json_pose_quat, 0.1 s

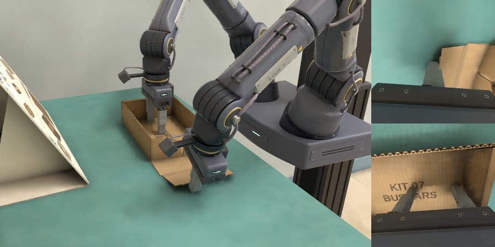R 464 -10 895, 0 0 -100, 1 -100 0, 75. L 491 309 896, 0 -33 -94, 1 -94 33, 0. Base. Camera 823 981 1380, -37 -83 -42, -92 40 4
{"right": {"position": [0.464, -0.010, 0.895], "rotation": [0.000, 1.000, 0.004, 0.002], "gripper": 0.075}, "left": {"position": [0.491, 0.309, 0.896], "rotation": [0.167, 0.986, 0.003, 0.000], "gripper": 0.000}, "base": [0.000, 0.000, 0.000]}

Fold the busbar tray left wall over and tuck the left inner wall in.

{"right": {"position": [0.463, -0.010, 0.887], "rotation": [0.002, 1.000, 0.004, 0.001]}, "left": {"position": [0.492, 0.299, 0.906], "rotation": [0.247, 0.969, 0.003, 0.001], "gripper": 0.020}}
